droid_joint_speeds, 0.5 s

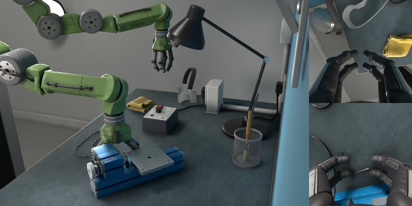R joints -8 38 17 32 147 104 120, 638 -114 -3, 0 0 -100, 81 59 0, 43, tips 18 -29 131, 18 30 130, -18 30 130, -18 -30 130. L joints 32 28 54 18 43 -124 87, 558 490 135, 0 0 -100, -26 -97 0, 12, tips 18 14 146, 18 -14 147, -18 -14 146, -18 14 146. Torso joints 723. Camera 1092 -853 555, -37 85 -38, 92 39 -4

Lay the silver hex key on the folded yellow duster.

[0.00, 0.01, -0.01, -0.01, 0.01, -0.01, 0.00, 0.75, 0.000, 0.011, 0.000, 0.000, -0.011, 0.000, 0.000, -0.011, 0.000, 0.000, 0.010, 0.000, 0.00, 0.01, -0.01, 0.00, 0.00, 0.00, 0.00, 0.90, 0.000, 0.000, 0.000, 0.000, 0.000, 0.000, 0.000, 0.000, 0.000, 0.000, 0.000, 0.000, 0.000]
